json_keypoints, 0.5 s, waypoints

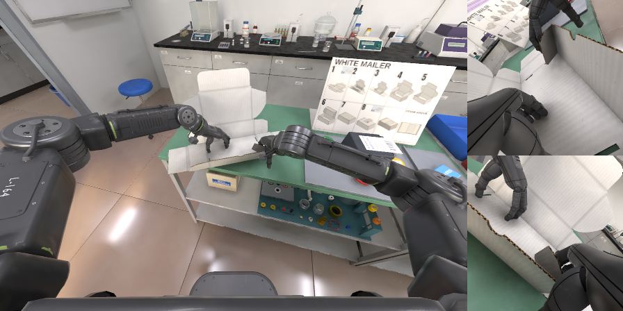R 517 -116 840, 9 2 -100, 97 23 9, 81, tips 13 -9 104, 18 82 106, 3 89 105, -11 85 102, -24 85 88. L 580 64 814, 1 0 -100, -38 93 -1, 63, tips 12 -2 105, 17 -76 106, 3 -79 105, -10 -80 102, -23 -79 90. Base. Head 0 48. Camera 129 -1 1273, 67 0 -74, 0 -100 0
{"right": {"points": [506.8, -118.5, 959.6, 468.6, -127.7, 835.6, 566.0, -104.3, 844.6], "thumb": [12.9, -8.7, 103.8], "index": [17.9, 82.1, 105.7], "middle": [3.5, 89.4, 105.3], "ring": [-10.6, 84.8, 102.5], "little": [-23.8, 84.5, 87.7]}, "left": {"points": [579.5, 64.3, 934.4, 564.7, 102.3, 814.2, 595.8, 25.6, 814.6], "thumb": [12.0, -2.0, 104.6], "index": [16.8, -75.8, 105.5], "middle": [3.0, -78.9, 104.7], "ring": [-10.4, -79.6, 101.7], "little": [-22.9, -78.6, 90.4]}, "base": [0.0, 0.0, 0.000], "head": [-0.001, 0.839]}

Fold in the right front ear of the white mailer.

{"right": {"points": [515.7, -108.3, 961.7, 484.6, -116.2, 838.6, 566.6, -96.3, 845.7], "thumb": [13.0, 2.5, 106.3], "index": [17.6, 76.0, 106.5], "middle": [3.5, 86.1, 105.1], "ring": [-10.7, 80.8, 102.4], "little": [-23.8, 81.5, 89.0]}, "left": {"points": [579.0, 65.7, 920.8, 563.3, 104.9, 800.9, 594.9, 26.7, 800.8], "thumb": [12.4, -1.0, 104.7], "index": [17.2, -77.7, 105.5], "middle": [3.2, -78.3, 105.0], "ring": [-10.4, -80.0, 101.7], "little": [-23.6, -79.8, 89.5]}, "base": [-0.1, -0.9, 0.001], "head": [-0.003, 0.839]}
